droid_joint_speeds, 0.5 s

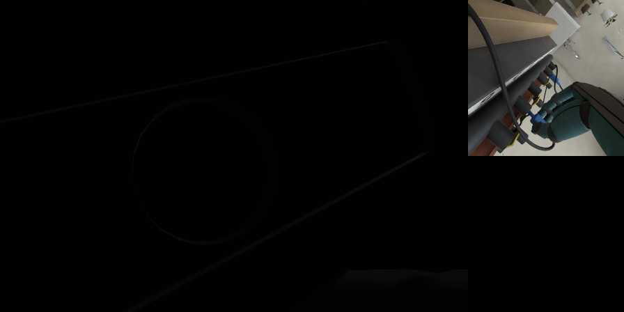R joints 129 -69 122 111 -14 -94 -35, 598 133 939, 99 14 -1, -14 99 1, 8, tips 13 29 105, 17 50 105, 4 50 105. Torso joints 534. Base. Camera -13 176 1544, 71 -32 -63, -40 -91 0

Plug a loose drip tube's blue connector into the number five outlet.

[0.01, -0.01, 0.00, 0.00, 0.00, -0.01, 0.00, 1.00, 0.000, 0.000, 0.000, 0.000, 0.000, 0.000, 0.000, 0.000, 0.000, 0.000, 0.000, 0.000, 0.000]
